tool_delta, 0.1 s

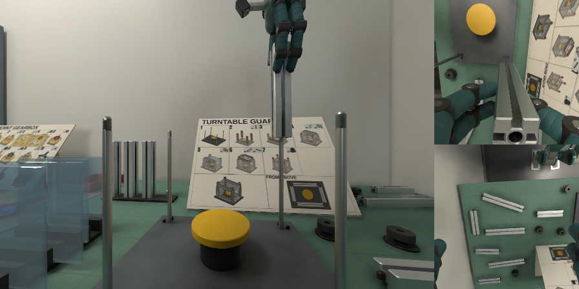R 451 -256 71, 0 100 0, -100 0 10, 126, tips 0 -75 146, 12 74 147, -12 74 147. L 120 -144 274, 2 100 3, 9 -3 100, 16, tips 0 17 145, 12 -16 145, -12 -16 146. Base. Head 6 0. Camera 173, 0 0 100, 100 0 0

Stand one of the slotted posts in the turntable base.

R500500500 L500500505500500500485t500477488i500517492m500518492 B500500500
